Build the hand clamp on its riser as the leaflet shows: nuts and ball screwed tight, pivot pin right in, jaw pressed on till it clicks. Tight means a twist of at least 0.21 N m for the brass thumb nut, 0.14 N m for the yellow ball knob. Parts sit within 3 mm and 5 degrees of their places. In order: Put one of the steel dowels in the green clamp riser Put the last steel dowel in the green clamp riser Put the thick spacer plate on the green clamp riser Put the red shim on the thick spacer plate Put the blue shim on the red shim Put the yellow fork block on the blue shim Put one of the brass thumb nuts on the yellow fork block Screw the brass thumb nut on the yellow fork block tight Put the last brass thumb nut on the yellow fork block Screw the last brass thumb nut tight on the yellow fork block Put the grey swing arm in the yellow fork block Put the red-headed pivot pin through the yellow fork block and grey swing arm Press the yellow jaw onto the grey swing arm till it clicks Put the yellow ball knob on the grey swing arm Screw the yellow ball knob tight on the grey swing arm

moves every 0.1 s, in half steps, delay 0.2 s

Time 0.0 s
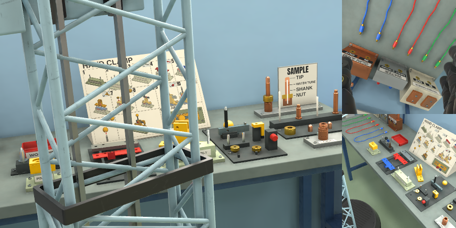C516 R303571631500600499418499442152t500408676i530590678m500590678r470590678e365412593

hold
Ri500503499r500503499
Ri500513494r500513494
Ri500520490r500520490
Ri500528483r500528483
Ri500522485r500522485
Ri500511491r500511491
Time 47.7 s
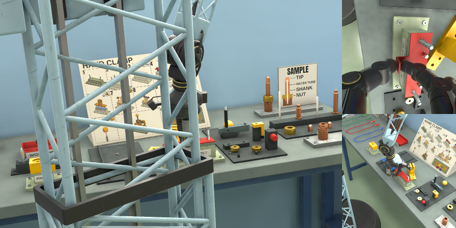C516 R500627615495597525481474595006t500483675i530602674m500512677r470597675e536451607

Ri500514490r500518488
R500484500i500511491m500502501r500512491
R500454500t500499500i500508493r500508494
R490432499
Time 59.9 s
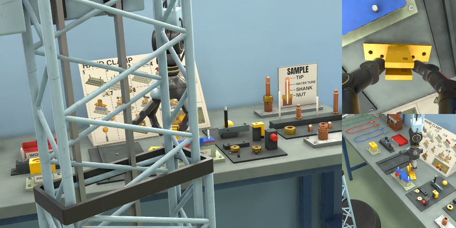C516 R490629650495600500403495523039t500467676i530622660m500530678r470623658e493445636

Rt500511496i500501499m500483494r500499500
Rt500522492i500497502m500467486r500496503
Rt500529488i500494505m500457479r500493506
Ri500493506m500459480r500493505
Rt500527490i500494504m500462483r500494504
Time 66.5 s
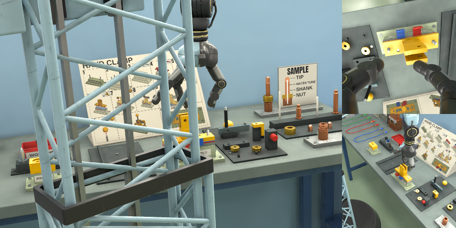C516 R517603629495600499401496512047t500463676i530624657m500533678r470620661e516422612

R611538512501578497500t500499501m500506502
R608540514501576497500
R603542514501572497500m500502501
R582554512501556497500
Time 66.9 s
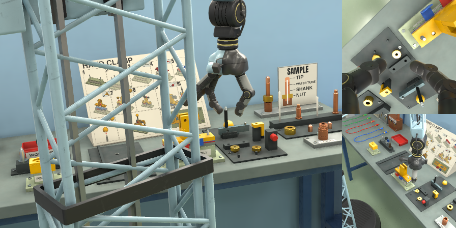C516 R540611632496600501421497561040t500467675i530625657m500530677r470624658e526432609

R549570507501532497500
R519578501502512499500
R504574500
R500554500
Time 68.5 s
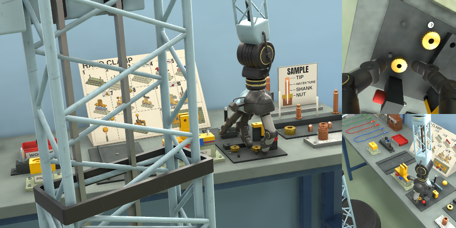C516 R554641635497600502446497584041t500467675i530625657m500531678r470624657e535460612

Rt500504500m500495500
hold
Rt500504500m500495500
Rt500504500m500495500
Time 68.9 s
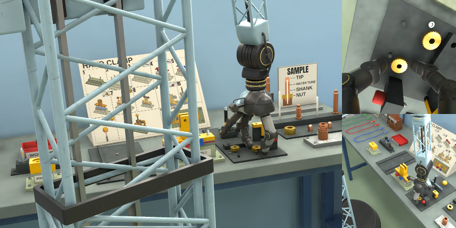C516 R554641635498600502446497584035t500469675i530625657m500527678r470624657e534460612

Rt500504500m500495500
Rt500504500m500495500
Rt500504500m500495500
Rt500504501m500499500
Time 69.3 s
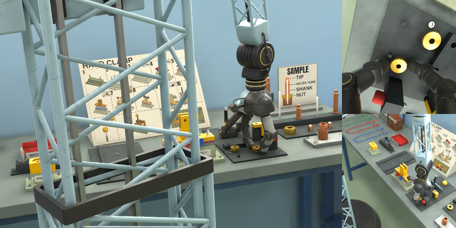C516 R554641635498600502446497584026t500473676i530625657m500522678r470624657e534460612

Rt500504499i500498502m500493497r500499501
Rt500509497i500493506m500484494r500495504
Rt500513495i500493506m500477491r500492506
Ri500492506m500479492r500493506
R497494499t500514495i500492506m500479492r500492506
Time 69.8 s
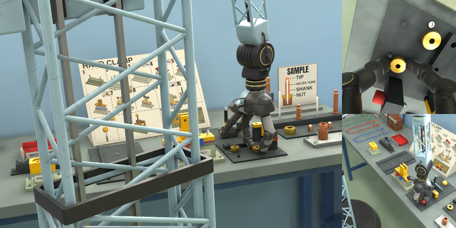C516 R554641635498600502446497584023t500474676i530621660m500520678r470621660e534460612

R497484499i500492506r500492506
R500474500i500492505r500492506
R502470499i500492505r500492505
R501478502i500492505r500493504
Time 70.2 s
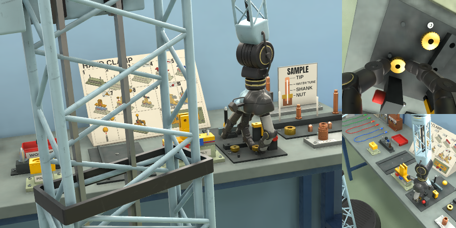C516 R554638635497600502446497584022t500474675i530610668m500519678r470611668e534458612

R500490500i500492505r500496502
Ri500492504r500495503
Rr500494503
hold
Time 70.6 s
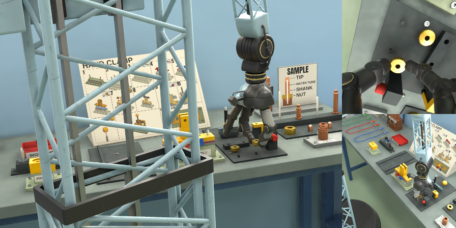C516 R554635635497600502446497584022t500474675i530602673m500519678r470604672e534455611

R497482499i500496502
R493450499r500497501
R481420499500498500500
R460408494500492500500i500499500r500497501
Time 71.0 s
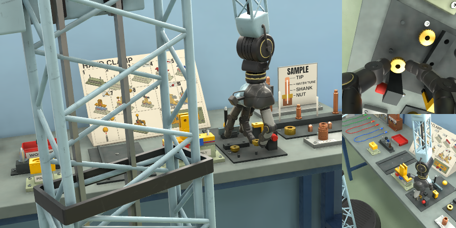C516 R554631635497600502446497584022t500474675i530595676m500519678r470598675e533451611

R438416490500488500500
R418434488497484499500
R405448483497482499500
R398454485498482501500
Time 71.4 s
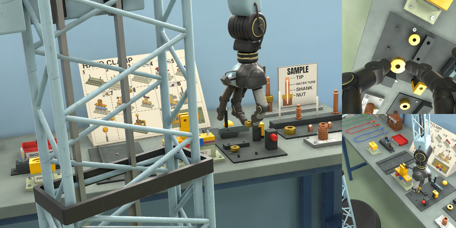C516 R543615633498600502440497580022t500474675i530594676m500519678r470595676e526434610

R397456483498482501500
R397456483498482501500
R397456486498480501500
R399456486500480500500
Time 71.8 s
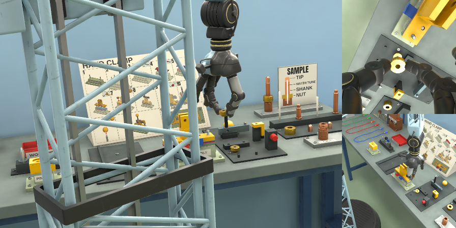C516 R525607630498600502431498573022t500474675i530594676m500519678r470595676e514423614

R400458484500480500500
R399460482498482501500
R403480484498482501500
R409514488498484501500
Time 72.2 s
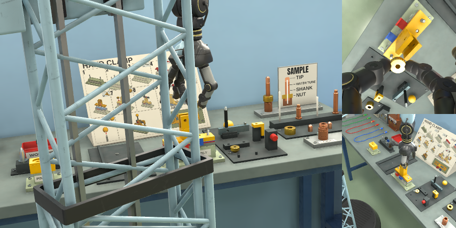C516 R502597626498600501421498561022t500474675i530594676m500519678r470595676e500413617

R433552489498488501500e478552544
R464576492e508578544
R491582496501498502500e523584538
R499578498501498502500e522580531
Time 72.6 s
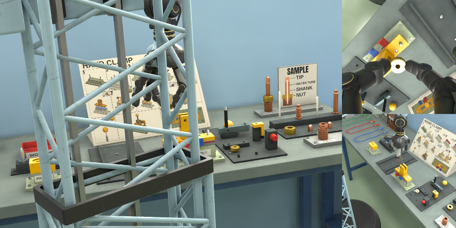C516 R488603624498600500416498554022t500475675i530594676m500519678r470595676e493421626

R500556500
R500528500
hold
hold
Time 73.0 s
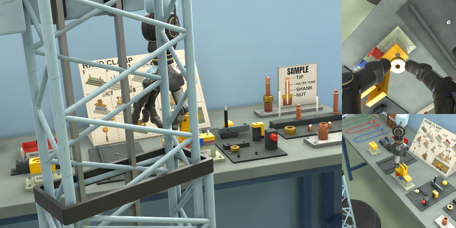C516 R488617624497600500416498554022t500474675i530594676m500519678r470595676e496433630

hold
R498504501
R498510501
R497514499
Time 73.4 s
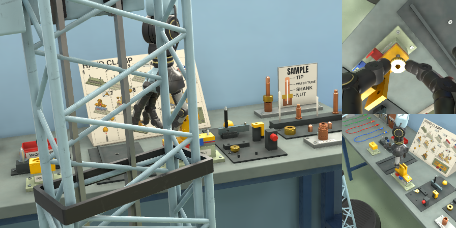C516 R488617624497600500416498554022t500474675i530594676m500519678r470595676e496433630

R499512498
hold
hold
hold
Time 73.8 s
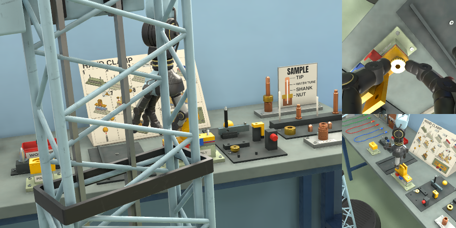C516 R488620624497600500416498554022t500474675i530594676m500519678r470595676e496436631

R498506501
R498510501
R500514500
R500512500500508500500
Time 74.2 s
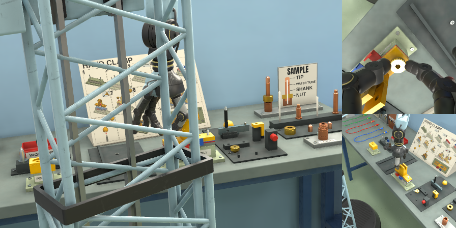C516 R488621624497600500416498554022t500474675i530594676m500519678r470595676e496437632

R500508500500544500500
R500502500502582499500
R501502502502606499500
R501502502500610500500e550508475
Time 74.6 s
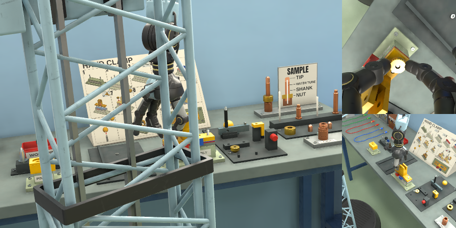C516 R488622624498600501434498575022t500474675i530594676m500519678r470595676e499439631

R501502502501612502500
R501502502501612502500
R501502502501612502500
R500502500500604500500t500511497m500485495
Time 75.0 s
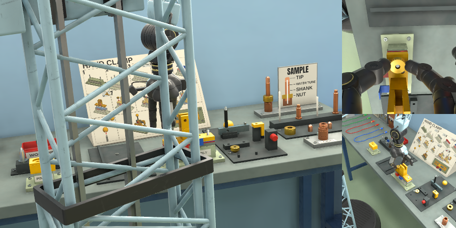C516 R488622624499600503505497600022t500474675i530594676m500519678r470595676e509440626

R500502500500568500500t500504499m500495499
Rt500499500m500501500
hold
R500502500500500500500t500499500
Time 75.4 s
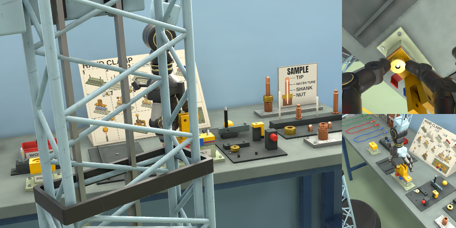C516 R488622624501600503552497585025t500473675i530594676m500521678r470595676e516442622

Rt500499500m500500499
Rt500497500m500502500
Rm500503500
hold
Ri500513494m500504500r500512494
R500498500500492500500i500517491r500517491
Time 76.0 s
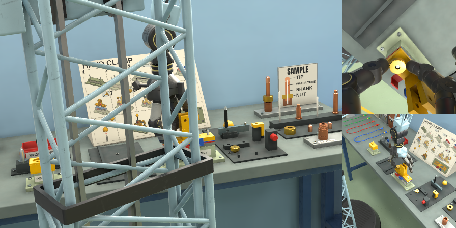C516 R488622624501600503552497585030t500470676i530594676m500524678r470595676e516442622

R500490500500456500500t500501500i500519488r500517490
R497480499500414500500i500520485m500499500r500520485e444468526
R497476499497390499500t500505500m500495500e430462531
R497478499497386499500t500508500m500491500e429468529
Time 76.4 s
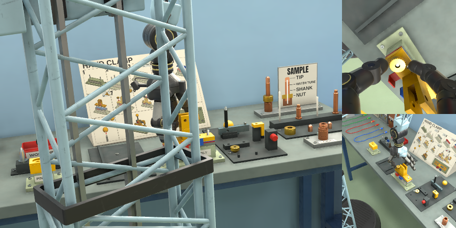C516 R488621624500600503526497597033t500470676i530616664m500526678r470615665e511439624

R499488498497388499500t500510500m500495500e436480528
R499494498497388499500t500504500m500496500e443490524
R499500498497388499500t500504500m500496500
R499504498497394499500t500501500m500499500
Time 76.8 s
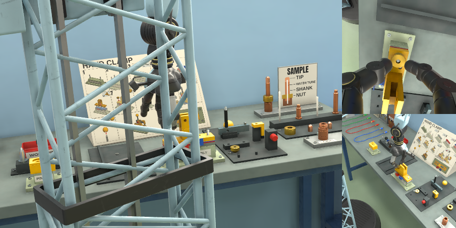C516 R488618624499600501448499585018t500478676i530624657m500519678r470624657e499434629

R502502499499432498500t500505498i500497503m500492497r500498502
R500502500500474500500t500502500i500501500m500498500r500501500
R500500500500498500500i500500501m500497499r500500501
Rt500506498i500495504m500491497r500495505
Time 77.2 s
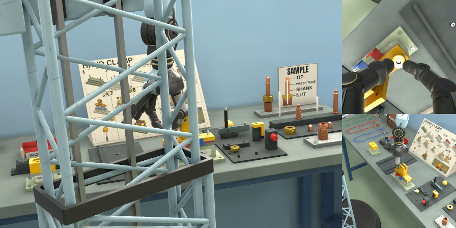C516 R488618624499600500413499549009t500481675i530624658m500514676r470624657e494434632

Rt500512495i500493506m500482492r500492507
R499504498t500500501i500502498m500503502r500501499
R499510498i500503497m500509504
R499512498500524500500i500505495r500505496
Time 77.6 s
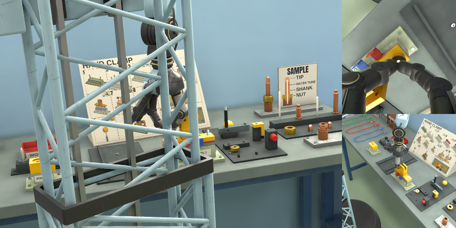C516 R488619624499600499413499550000t500485674i530618663m500509675r470620661e493435632

R500510500500568500500i500505496m500507503r500504496
R500508500500606500500i500508493m500509504
R500508500500620500500t500498501m500510505e550512480
R500508500500620500500m500511505
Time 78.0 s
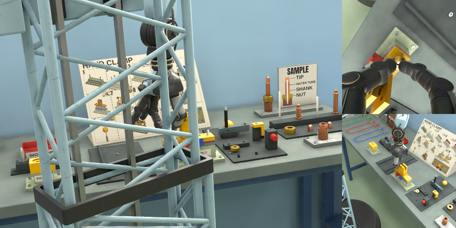C516 R488619624499600500439499579002t500484675i530620661m500509675r470624658e497435631

R500508500500620500500t500497501i500504496m500512506
R500508500500620500500m500513506
R500508500501620502500m500515506e577522461
R500504500501596502500i500504496m500516507e570518462
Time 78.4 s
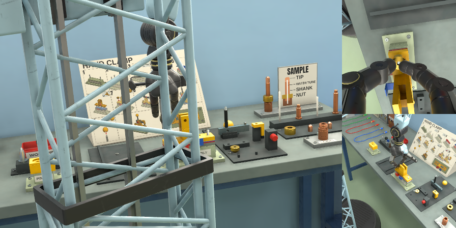C516 R488619624500600501518499598005t500482676i530622660m500510675r470625657e506436626

R503498501501552502500t500501500m500517507
R504496503500492500500t500501500m500517507
R501498502500432500500
R499502503500394500500m500513504
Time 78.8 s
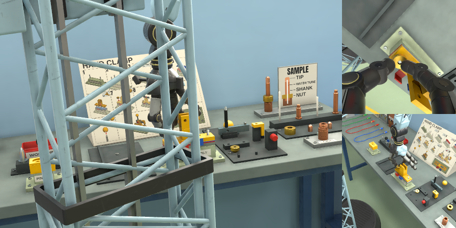C516 R488618624500600501554499584011t500482676i530622660m500516679r470625657e514437622

R500500500500382500500m500495498
R500498500499382498500m500490496e445492528
R499498498499382498500m500490496
R500500500499382498500m500494498
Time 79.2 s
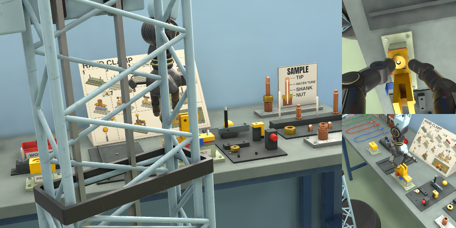C516 R488618624499600501469499595014t500482676i530622660m500520680r470625657e503435628

R500500500500382500500m500497499
R500504500500408500500
R501512497500454500500
R501514497499514498500
